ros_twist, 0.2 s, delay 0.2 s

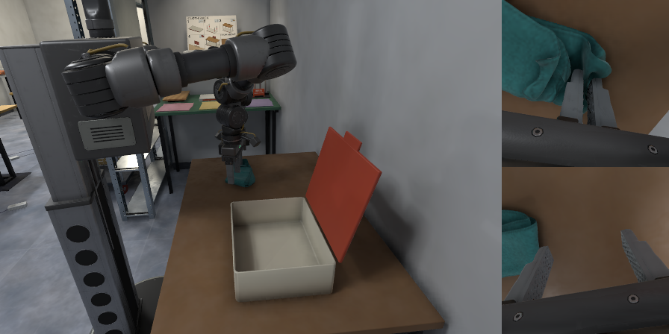R 373 -18 94, 0 0 -100, -45 -89 0, 76. L 445 234 23, 0 -2 -100, 7 100 -2, 7. Base. Camera 214 -906 546, 22 88 -43, 97 -25 -3

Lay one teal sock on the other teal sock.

right_twist: {linear: {x: 0.000, y: 0.000, z: 0.000}, angular: {x: 0.00, y: 0.00, z: 0.00}}
right_gripper: {position: 0.076}
left_twist: {linear: {x: -0.010, y: -0.150, z: 0.090}, angular: {x: -0.58, y: 0.03, z: 0.00}}
left_gripper: {position: 0.006}
cmd_vel: {linear: {x: 0.000, y: 0.000}, angular: {z: 0.00}}
